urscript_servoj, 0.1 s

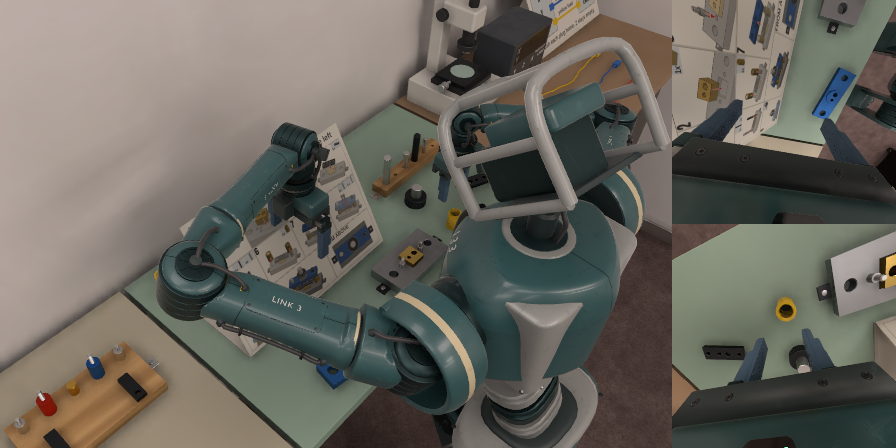R joints 60 70 -64 119 -99 93 49, 379 -309 89, -1 1 -100, 4 100 1, 50. L joints 112 38 -97 110 -72 90 -15, 405 129 232, 0 0 -100, -100 -8 0, 110. Torso joints 423. Base. Camera -219 629 1066, 51 -49 -71, -68 -73 1
servoj([1.0472, 1.2260, -1.1097, 2.0844, -1.7280, 1.6225, 0.8516]) # right
rq_move(140) # right
servoj([1.9570, 0.6706, -1.6977, 1.9255, -1.2526, 1.5726, -0.2536]) # left
rq_move(0) # left
set_torso([0.423])
set_base([0.000, 0.000, 0.0000])

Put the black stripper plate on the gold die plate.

servoj([1.0309, 1.2686, -1.0896, 2.0284, -1.7163, 1.6076, 1.0605]) # right
set_base([0.000, 0.000, 0.0001])
